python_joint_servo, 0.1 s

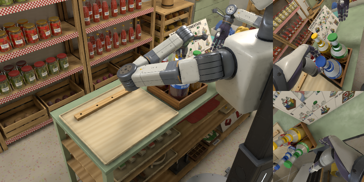R joints 72 41 -66 61 -73 98 -115, 576 -223 269, -58 75 -33, 37 -13 -92, 96, tips 15 -12 123, 21 106 124, 4 106 125, -13 107 122, -28 104 102. L joints 57 42 -56 134 48 -89 58, 449 85 285, 0 -9 -100, -94 34 -3, 37, tips 13 -20 124, 25 -72 125, 6 -71 125, -10 -44 56, -22 -42 51. Torso joints 764. Base. Camera -550 753 963, 74 -30 -61, -37 -93 0
right.servo_j([1.262, 0.724, -1.148, 1.070, -1.270, 1.714, -2.004])
right.gripper.move(0.096)
right.move_thumb(0.015, -0.012, 0.123)
right.move_index(0.021, 0.106, 0.124)
right.move_middle(0.004, 0.106, 0.125)
right.move_ring(-0.013, 0.107, 0.122)
right.move_little(-0.028, 0.104, 0.102)
left.servo_j([1.003, 0.739, -0.984, 2.336, 0.833, -1.560, 1.007])
left.gripper.move(0.037)
left.move_thumb(0.013, -0.020, 0.124)
left.move_index(0.025, -0.072, 0.125)
left.move_middle(0.006, -0.071, 0.125)
left.move_ring(-0.010, -0.044, 0.056)
left.move_little(-0.022, -0.042, 0.051)
torso.move(0.764)
base.move(0.000, 0.000, 0.000)

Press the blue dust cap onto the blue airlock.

right.servo_j([1.262, 0.723, -1.149, 1.069, -1.270, 1.715, -2.004])
left.servo_j([1.007, 0.737, -0.981, 2.335, 0.837, -1.563, 1.007])
left.gripper.move(0.022)
left.move_thumb(0.020, -0.056, 0.112)
left.move_index(0.021, -0.050, 0.119)
left.move_middle(0.006, -0.055, 0.119)
left.move_ring(-0.011, -0.043, 0.055)
